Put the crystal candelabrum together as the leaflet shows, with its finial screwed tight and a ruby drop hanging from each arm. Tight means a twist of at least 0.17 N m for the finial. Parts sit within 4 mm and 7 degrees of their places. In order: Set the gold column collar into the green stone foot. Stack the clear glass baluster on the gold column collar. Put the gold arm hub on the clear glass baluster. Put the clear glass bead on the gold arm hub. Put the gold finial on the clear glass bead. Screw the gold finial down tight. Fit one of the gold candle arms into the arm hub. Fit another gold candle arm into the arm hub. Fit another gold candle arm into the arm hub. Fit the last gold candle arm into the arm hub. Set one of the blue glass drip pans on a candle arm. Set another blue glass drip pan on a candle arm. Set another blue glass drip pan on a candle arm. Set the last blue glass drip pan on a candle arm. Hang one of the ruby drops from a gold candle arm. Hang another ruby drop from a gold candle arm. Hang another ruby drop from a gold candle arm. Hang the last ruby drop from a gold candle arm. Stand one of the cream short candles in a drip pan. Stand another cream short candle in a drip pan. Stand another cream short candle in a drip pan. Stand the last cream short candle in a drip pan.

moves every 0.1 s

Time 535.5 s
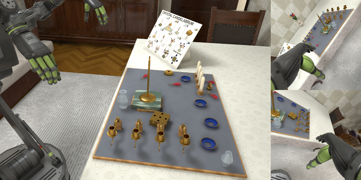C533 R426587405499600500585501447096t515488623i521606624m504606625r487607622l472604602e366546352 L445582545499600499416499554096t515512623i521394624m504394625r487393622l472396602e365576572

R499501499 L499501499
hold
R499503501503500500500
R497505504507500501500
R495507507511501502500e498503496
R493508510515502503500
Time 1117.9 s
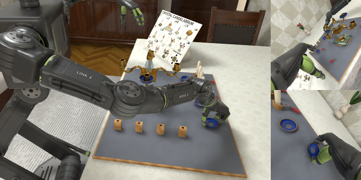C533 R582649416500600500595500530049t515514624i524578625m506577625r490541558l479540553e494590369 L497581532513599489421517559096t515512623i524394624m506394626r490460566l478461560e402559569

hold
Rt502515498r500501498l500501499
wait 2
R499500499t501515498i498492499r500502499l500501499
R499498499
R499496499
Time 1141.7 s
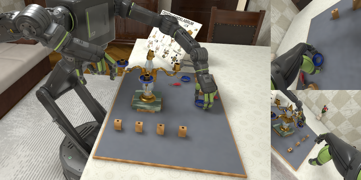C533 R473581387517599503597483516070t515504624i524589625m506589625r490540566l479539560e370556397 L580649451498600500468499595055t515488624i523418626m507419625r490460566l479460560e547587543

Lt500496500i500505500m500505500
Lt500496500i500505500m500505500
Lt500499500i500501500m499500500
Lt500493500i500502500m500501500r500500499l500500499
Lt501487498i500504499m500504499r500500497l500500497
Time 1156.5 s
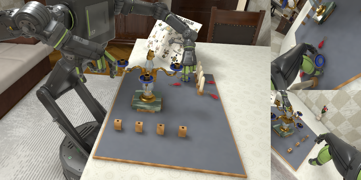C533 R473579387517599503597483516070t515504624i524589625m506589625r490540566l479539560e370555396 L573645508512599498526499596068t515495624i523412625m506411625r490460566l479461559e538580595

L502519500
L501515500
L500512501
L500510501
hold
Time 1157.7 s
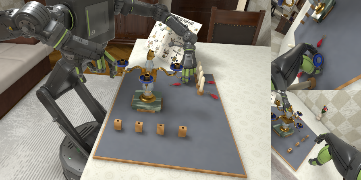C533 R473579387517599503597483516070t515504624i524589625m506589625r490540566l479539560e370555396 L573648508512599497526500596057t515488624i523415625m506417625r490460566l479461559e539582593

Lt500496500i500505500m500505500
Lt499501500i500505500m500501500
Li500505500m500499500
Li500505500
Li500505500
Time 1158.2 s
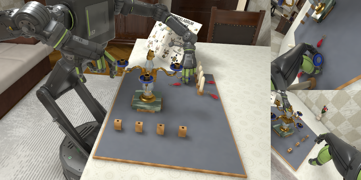C533 R473579387517599503597483516070t515504624i524589625m506589625r490540566l479539560e370555396 L573648508512599497526500596054t515488624i523420625m506419625r490460566l479461559e539582593

Li500505500
Li501500500
Lt501494500i500502500m500503500r500500499
Lt501488499i500505500m500505499r500500497l500500498
Lt501485498i499507499m500507498l501500497
Li499508499r500500497
Lt500486498i499510499m500507499r500500497l501499498
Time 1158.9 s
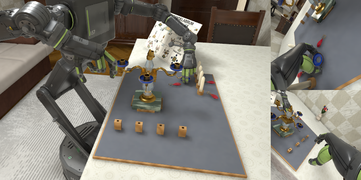C533 R473579387517599503597483516070t515504624i524589625m506589625r490540566l479539560e370555396 L573648508512599497526500596049t515485624i523420625m506421625r490460563l479461557e539582593

Lr500500497l501500498
Lr500500497l500500498
Lr500499497l500500498
hold
Lm500507499r500499498l500499498
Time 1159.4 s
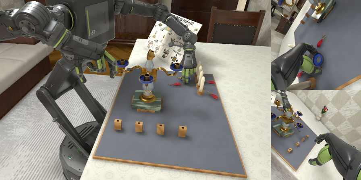C533 R473579387517599503597483516070t515504624i524589625m506589625r490540566l479539560e370555396 L573648508512599497526500596049t514485624i523421625m506421625r490459558l479460553e539582593

hold
hold
Lt501486498r500499499l500499499
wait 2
L500507502r499499499
L499506502
L499503501
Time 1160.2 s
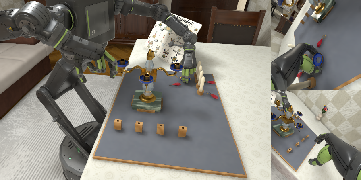C533 R473579387517599503597483516070t515504624i524589625m506589625r490540566l479539560e370555396 L573648508512599497526499596049t514485624i523421625m506421625r490458556l478459551e538581594

L498500501
L497498501
L497497500
L498497500
L498499500
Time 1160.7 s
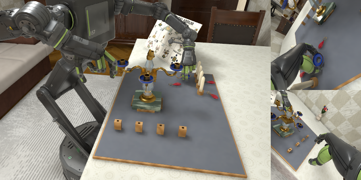C533 R473579387517599503597483516070t515504624i524589625m506589625r490540566l479539560e370555396 L572643508513599498526499596049t514485624i523421625m506421625r490458556l478459551e538580595

L498502500
L499504501
L500505501
hold
hold
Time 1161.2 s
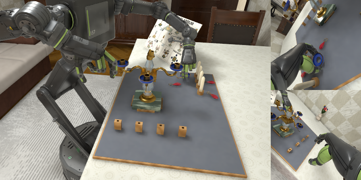C533 R473579387517599503597483516070t515504624i524589625m506589625r490540566l479539560e370555396 L572642508512599498526499596049t514485624i523421625m506421625r490458556l478459551e538579595

hold
L499504501
L497500501
L495493501
L493486500
L492480499e499487505
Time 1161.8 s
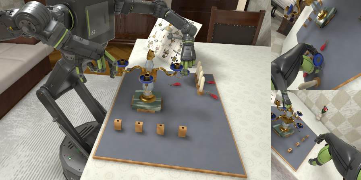C533 R473579387517599503597483516070t515504624i524589625m506589625r490540566l479539560e370555396 L570636508513599497526499596049t514485624i523421625m506421625r490458556l478459551e538577597

L490477499
L489477499
L487479498500501501500
L486479496
L485480495500502500500
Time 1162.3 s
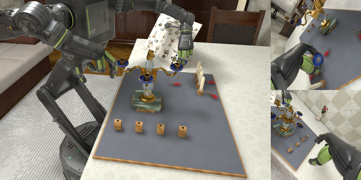C533 R473579387517599503597483516070t515504624i524589625m506589625r490540566l479539560e370554397 L564620506512599497527499596049t514485624i523421625m506421625r490458556l478459551e537571599

L484482493500503500500
L483482491500503500500
L481482489500503500500
L481482490500504500500
L481483491500504501500e505490494
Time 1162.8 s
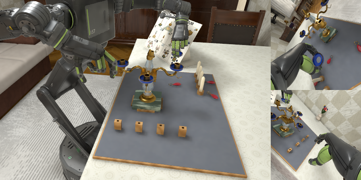C533 R473579387517599503597483516070t515504624i524589625m506589625r490540566l479539560e370554397 L555606502513599497533499594049t514485624i523421625m506421625r490458556l478459551e539568597

Re500503500 L480483490500504501500
L480484490500503500500
L480485490500503500500e506492491
Re500499500 L480485490499503500500
L478488490500503500500
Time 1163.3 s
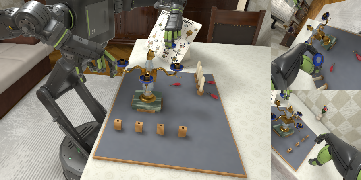C533 R473579387517599502597483516070t515504624i524589625m506589625r490540566l479539560e370554397 L544594496512599496539499592049t514485624i523421625m506421625r490458556l478459551e542563593

L477493489500502501500
L476495487500502501500
L475500487500501500500
L475504487e506493485
L475508487
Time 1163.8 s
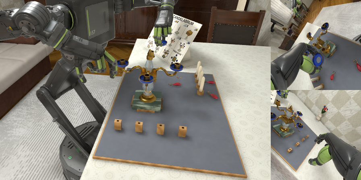C533 R473579387517599503597483516070t515504624i524589625m506589625r490540566l479539560e370555396 L531588489512599496541499591049t514485624i523421625m506421625r490458556l478459551e546560585

L477512488
L481516490
L485518493
L491516496
L494510499
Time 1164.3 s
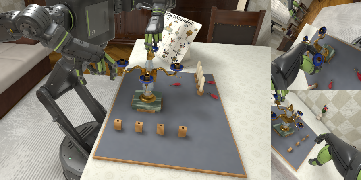C533 R473581387517599503597483516070t515504624i524589625m506589625r490540566l479539560e370555397 L522594483512599496541499591049t514485624i523421625m506421625r490458556l478459551e548562578

L497503500
hold
L500501501
hold
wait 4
L500499502
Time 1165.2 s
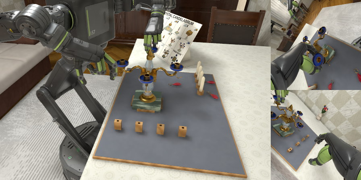C533 R473581387517599503597483516070t515504624i524589625m506589625r490540566l479539560e370555397 L521595483512599496541499591049t514485624i523421625m506421625r490458556l478459551e548562578

L500497502
L500496502
Lt502486498r500499500
L500500501
hold
